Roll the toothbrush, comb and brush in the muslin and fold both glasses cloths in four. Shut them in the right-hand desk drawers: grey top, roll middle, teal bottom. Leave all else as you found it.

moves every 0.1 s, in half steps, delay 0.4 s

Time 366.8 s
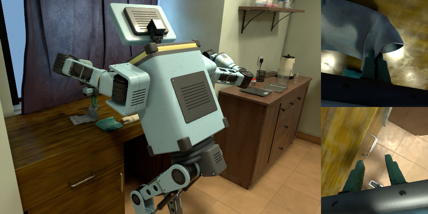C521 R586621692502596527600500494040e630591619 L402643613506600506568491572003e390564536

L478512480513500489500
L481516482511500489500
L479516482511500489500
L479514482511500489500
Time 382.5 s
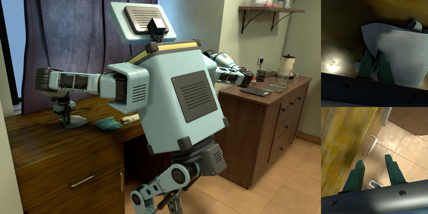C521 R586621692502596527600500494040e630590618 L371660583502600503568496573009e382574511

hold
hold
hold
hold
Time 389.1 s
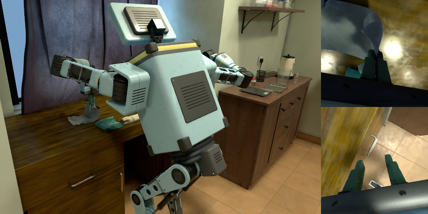C521 R586621692502596527600500494040e630591618 L401640614505600505568493573003e389565536

L476506478509500493500
L476510478511500491500
L478510480513500489500
L480514478511500489500
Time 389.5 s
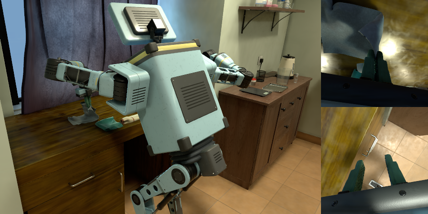C521 R586620692502596527600500494040e630591618 L396642608511599512568484572003e385566526

L480512480511500489500
L480512480511500489500
L481512482511500489500
L485512485513500489500
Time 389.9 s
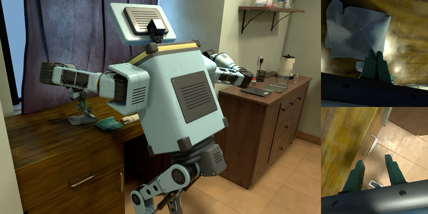C521 R586621692502596527600500494040e630591619 L391644604518596520566473570003e383571517

L487512489513500487500
L487512489513500487500
L487512487511500489500
L487512487513500489500
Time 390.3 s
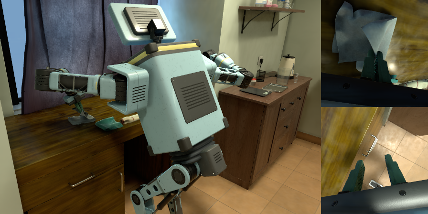C521 R586621692502596527600500494040e630591619 L387646600526593527564463567003e381576509

L485512487513500487500
L487512487513500487500
L489510489513500489500
L491510491513500489500
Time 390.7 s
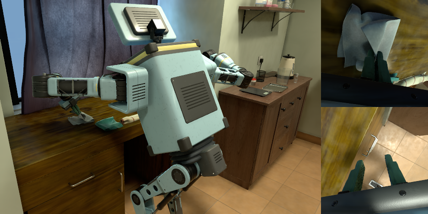C521 R586621692502596527600500494040e630591619 L384649597534587535560451563003e381581504

L491510491513500487500
L491510489511500487500e503516488
L491508491511500489500
L494506495
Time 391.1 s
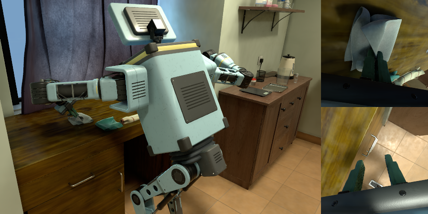C521 R586621692502596527600500494040e630591619 L381651594541580544555440558003e382586499

L498504498502500498500
hold
hold
L500500500500500500533
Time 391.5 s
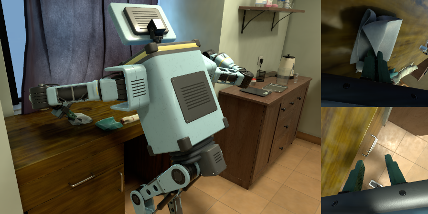C521 R586621692502596527600500494040e630591619 L379653592547572550550431553003e382590497

hold
hold
hold
hold
